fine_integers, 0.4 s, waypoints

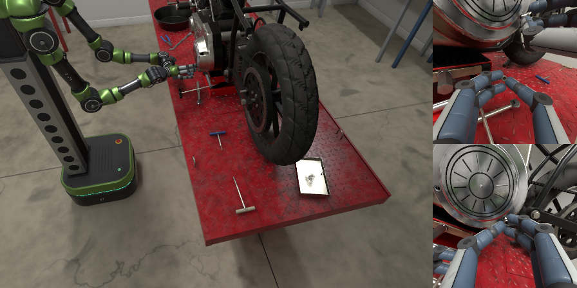R 721 -60 967, 99 -3 10, -8 -84 53, 0, tips 0 -7 144, 12 12 147, -12 4 144. L 706 -7 873, 81 -59 -7, -59 -81 1, 0, tips 0 9 145, 12 -12 146, -12 -5 144. Base. Camera 502 -1423 1906, 17 63 -76, 97 -23 2
72147,-5978,96733,17878,4844,19644,0,0,-711,14433,1152,1207,14691,-1151,410,14429,70553,-696,87264,19320,-6168,17984,0,0,889,14530,1152,-1153,14627,-1152,-465,14415,0,0,0

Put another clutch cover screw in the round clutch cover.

72079,-5723,96750,17877,4844,19645,0,0,-393,14308,1151,734,14525,-1151,386,14425,70538,-695,87263,19325,-6161,17973,12,0,804,14426,1151,-852,14520,-1152,-450,14380,1,1,-1
